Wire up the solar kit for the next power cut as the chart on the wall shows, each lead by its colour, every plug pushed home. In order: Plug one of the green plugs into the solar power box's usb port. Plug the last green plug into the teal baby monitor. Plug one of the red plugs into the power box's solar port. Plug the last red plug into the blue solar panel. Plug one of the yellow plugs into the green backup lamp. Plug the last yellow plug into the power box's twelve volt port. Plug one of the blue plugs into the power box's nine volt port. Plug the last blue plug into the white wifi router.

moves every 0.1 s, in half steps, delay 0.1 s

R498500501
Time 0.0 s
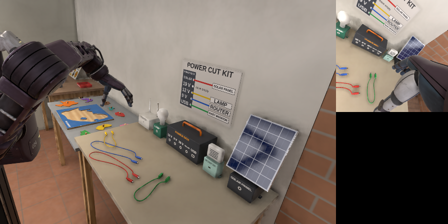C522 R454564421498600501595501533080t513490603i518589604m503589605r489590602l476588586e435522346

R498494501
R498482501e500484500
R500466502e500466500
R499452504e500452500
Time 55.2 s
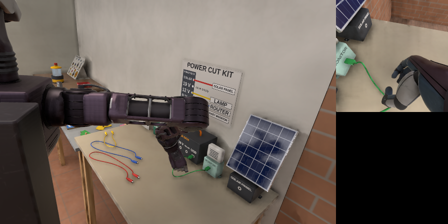C522 R522638430526579556541543420012t514522591i515556592m505537562r492534556l482533550e519552379

R394508520501558502500
R391512519495556503500e470514618
R391516519489556502500
R392518522483556502500e442502632
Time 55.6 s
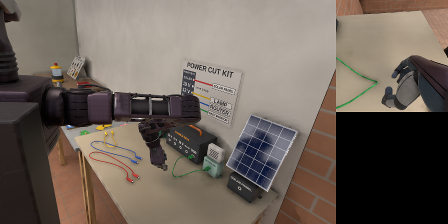C522 R502640433543579544508545411012t514522591i515556592m505537562r492534556l482533550e515556397

R394524522477552503500
R398524523472548504500
R403526520470546505500e422524597
R411526518472540506500
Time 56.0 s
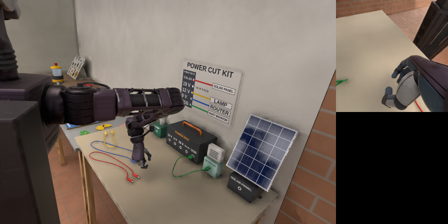C522 R482644437554583515476532408012t514522591i515556592m505537562r492534556l482533550e502558421

R424522517474534504500e429520565
R438518512479528503500
R448516510483524502500
R462512505489518504500
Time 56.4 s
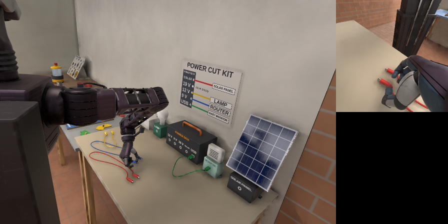C522 R467648440552584487454515413012t514522591i515556592m505537562r492534556l482533550e488563434

R474508504493512503500e476508515
hold
R494500501
R497500497500500500500
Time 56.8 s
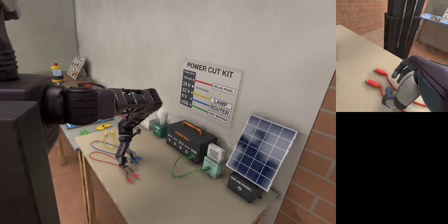C522 R461650441549584477445509417012t514522591i515556592m505537562r492534556l482533550e483565438

hold
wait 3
R500498498
hold
hold
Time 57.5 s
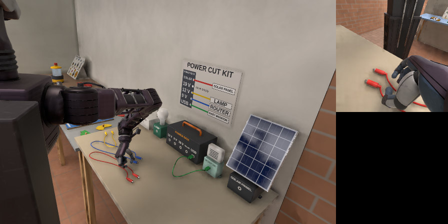C522 R461650440549584477445509417012t514522591i515556592m505537562r492534556l482533550e483565438

hold
R508506494
R518514486
R528522478
R531526474500502500500
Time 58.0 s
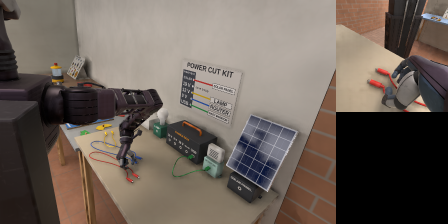C522 R463652439549584477445509417012t514522591i515556592m505537562r492534556l482533550e484566437

R528530476
R521532480
R511530488
R506524493
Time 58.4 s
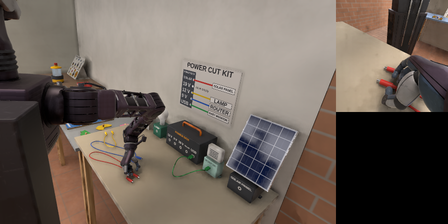C522 R469658435549584476445509417012t514522591i515556592m505537562r492534556l482533550e486569434

R501514496
R499506498
Ri499501500
hold
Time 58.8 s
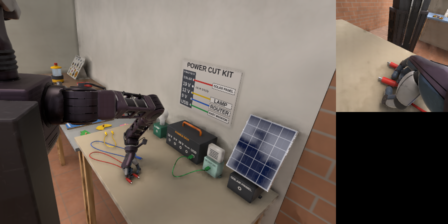C522 R469661435549584476445509417011t514522591i515556591m505537562r492534556l482533550e485571434

Ri499502500
hold
Rt500505500i500496501
hold
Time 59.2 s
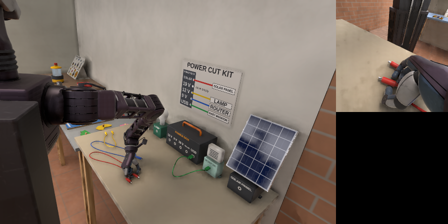C522 R469661435549584476445509417012t514522591i514556591m505537562r492534556l482533550e485571434

Ri500495500
Ri501494500
Rt500501500i501494500
Rt500502500i501495500
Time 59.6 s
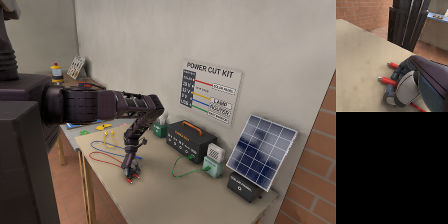C522 R469661435549584476445509417004t514527591i515550592m505536562r492534555l482533550e485571434

Rt500498499i500499499
Rt501502498i501496497
Rt501506497i501493496m500500497r500500498l500500498
Rt501508497i501492496l501500498
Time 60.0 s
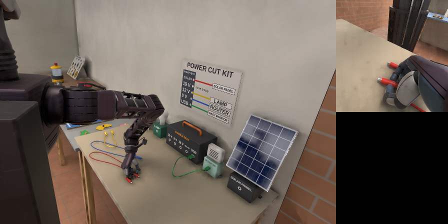C522 R469661435549584476445509417003t515526590i516547591m505536562r492534555l482533550e485571434

Ri501493497r500500497
Rm500500497l501500498
Rr500500498
Rm500500497r500500498l500500498
